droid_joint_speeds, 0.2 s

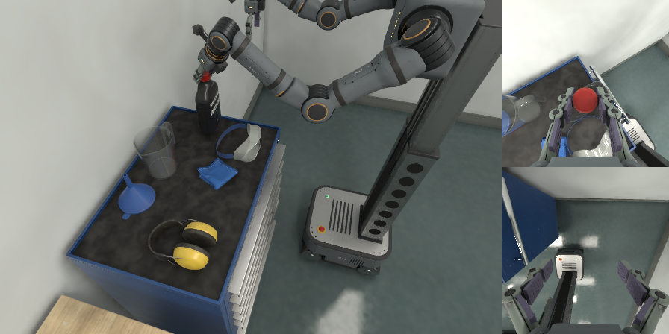R joints 56 0 60 0 -116 0, 643 -216 1140, 0 0 -100, 0 -100 0, 106. L joints 45 10 84 27 -98 -24, 686 216 1199, 49 -29 -82, -50 -86 1, 37. Torso joints 878. Camera 284 1013 1789, 18 -61 -77, -96 -29 0

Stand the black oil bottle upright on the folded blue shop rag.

[0.01, -0.01, -0.01, -0.02, 0.00, 0.00, 0.00, 0.07, 0.71, -0.05, 0.91, -0.16, -0.36, 0.99, 0.000]
